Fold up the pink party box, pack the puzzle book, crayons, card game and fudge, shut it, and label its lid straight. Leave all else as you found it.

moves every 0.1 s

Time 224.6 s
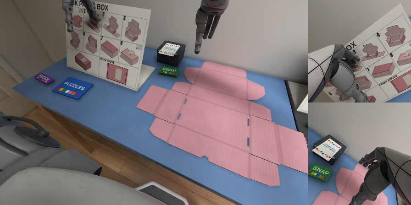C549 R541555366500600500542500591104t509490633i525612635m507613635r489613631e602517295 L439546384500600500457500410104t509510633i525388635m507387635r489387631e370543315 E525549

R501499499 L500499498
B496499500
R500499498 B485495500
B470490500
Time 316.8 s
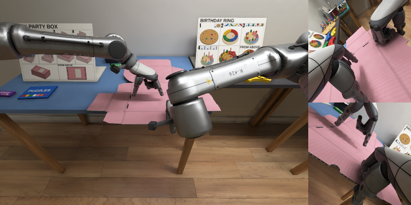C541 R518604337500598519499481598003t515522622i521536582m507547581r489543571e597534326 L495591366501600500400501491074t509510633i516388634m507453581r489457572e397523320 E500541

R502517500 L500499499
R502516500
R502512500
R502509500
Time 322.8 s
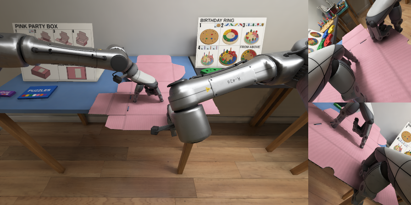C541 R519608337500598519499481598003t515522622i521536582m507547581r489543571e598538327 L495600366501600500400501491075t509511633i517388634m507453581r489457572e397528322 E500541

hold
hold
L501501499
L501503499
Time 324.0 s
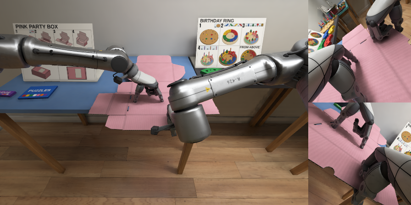C541 R519608338500598519499481598003t515522622i521536582m507547581r489543571e598538327 L496601366502600501400502491076t508513632i516389634m507453581r489457572e397528323 E500541

Lt501495501i500509502
Lt501494502i500510503
Lt501493502i500511503
L498508499499500501500t501492502i500512503
hold
Lt501491502
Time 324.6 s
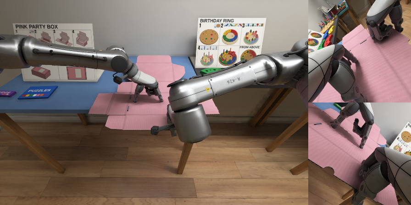C541 R519608338500598519499481598003t515522622i521536582m507547581r489543571e598538327 L496601367502600501400502492075t508513632i516390635m507453581r489457572e397529323 E500541

Lt501492502
Lt501493501
Li501511502
hold
L499508499
hold
Lt501494502i501513503
hold
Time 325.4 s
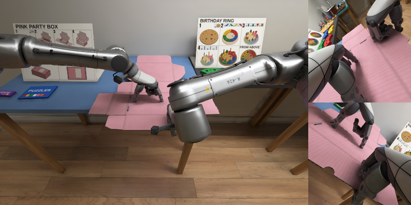C541 R519608338500598519499481598003t515522622i521536582m507547581r489543571e598538327 L496600367501600501400501491074t509511632i517390634m507453581r489457572e397528323 E500541

hold
Lt501494501
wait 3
Li500512503
hold
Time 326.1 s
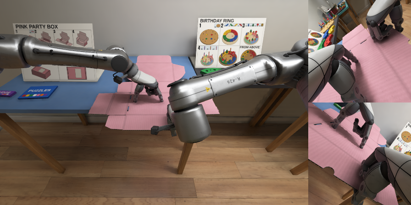C541 R519608338500598519499481598003t515522622i521536582m507547581r489543571e598538327 L496600367501600501400501491074t509511632i517390635m507453581r489457572e397528323 E500541

hold
hold
hold
hold
hold
hold
L499508499
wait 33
R501496499
R501492498
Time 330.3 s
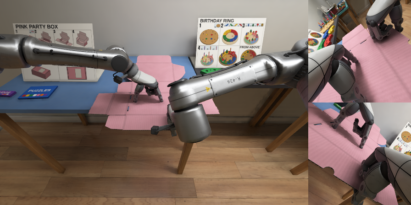C541 R519608337500598519499481598003t515522622i521536582m507547581r489543571e598537327 L496600367501600501400501492073t509511632i516390635m507453581r489457572e397529323 E500541

R501491498
R500492499
R500491499
R500490499
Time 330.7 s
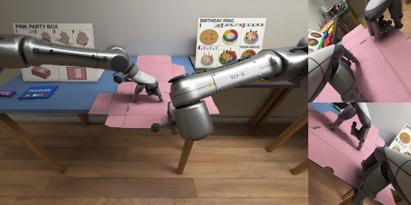C541 R519604337500598519499481598003t515522623i521536582m507547581r489543571e598535326 L496600367501600501400501492073t509511632i516391635m507453581r489457572e397529323 E500541

R500489500
R500488501
R500487502
R500486503
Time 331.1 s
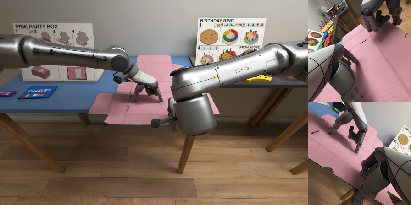C541 R519600338500598519499481598004t515522623i521536582m507547581r489543571e599532325 L496600367501600501400501491073t509511632i516391635m507453581r489457572e397528323 E500541

R500485505
R500484507
R501485508
R501486510
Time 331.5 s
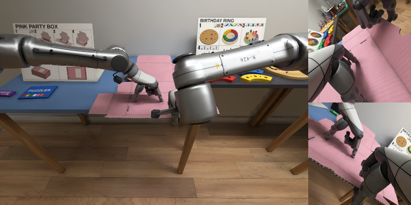C541 R519594340500598519499481598005t515520623i521536582m507547581r489543571e601528323 L496600367501600501400501491073t509511632i516391635m507453581r489457572e397528323 E500541

R501486512
R500487512
R499489513
R500492514
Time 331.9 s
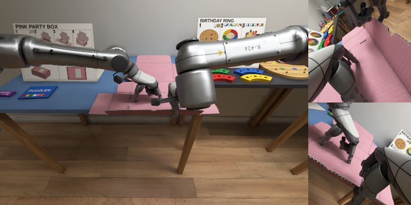C541 R519589346500598519499481598007t514518623i521536582m507547581r489543571e603526321 L496600367501600501400501491073t509511632i516391635m507453581r489457572e397528323 E500541

R500494515
R500495515
R500497514 Li502512502
R500498514
